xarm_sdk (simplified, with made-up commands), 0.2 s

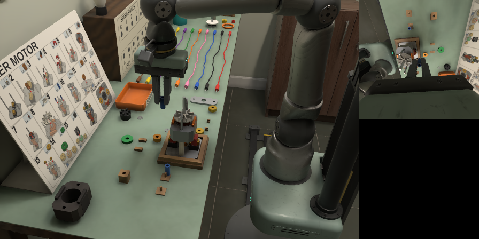R 392 209 167, 1 -1 -100, 100 0 1, 11. Camera 210 873 597, 17 -80 -58, -98 -20 0
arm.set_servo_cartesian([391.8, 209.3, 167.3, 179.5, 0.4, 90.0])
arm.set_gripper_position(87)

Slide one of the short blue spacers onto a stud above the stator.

arm.set_servo_cartesian([354.6, 227.4, 183.6, 179.9, 0.3, 90.0])
arm.set_gripper_position(57)
